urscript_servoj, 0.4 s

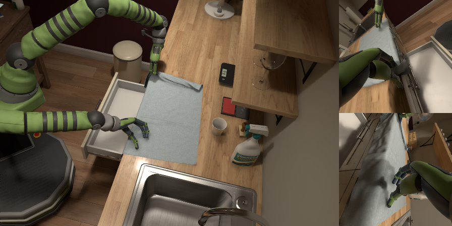R joints -38 97 46 41 -67 19 -52, 561 549 928, 60 32 -73, -42 90 5, 52, tips 15 7 146, 23 74 144, 6 75 144. L joints 71 34 -19 74 38 74 -142, 197 843 934, -5 10 -99, -79 61 10, 30, tips 15 -19 147, 23 -63 144, 6 -64 143. Torso joints 523. Camera 1200 160 2098, -48 40 -79, 54 84 10
servoj([-0.6619, 1.6973, 0.8025, 0.7212, -1.1699, 0.3364, -0.9138]) # right
rq_move(142) # right
set_thumb([0.015, 0.007, 0.146]) # right
set_index([0.023, 0.074, 0.144]) # right
set_middle([0.006, 0.075, 0.144]) # right
servoj([1.2455, 0.5968, -0.3379, 1.2873, 0.6602, 1.2963, -2.4710]) # left
rq_move(191) # left
set_thumb([0.015, -0.019, 0.147]) # left
set_index([0.023, -0.063, 0.144]) # left
set_middle([0.006, -0.064, 0.143]) # left
set_torso([0.523])

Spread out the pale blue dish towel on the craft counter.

set_middle([0.006, 0.074, 0.144]) # right
servoj([1.2191, 0.5564, -0.3715, 1.3354, 0.6428, 1.1189, -2.4733]) # left
set_thumb([0.015, -0.018, 0.146]) # left
set_index([0.023, -0.064, 0.144]) # left
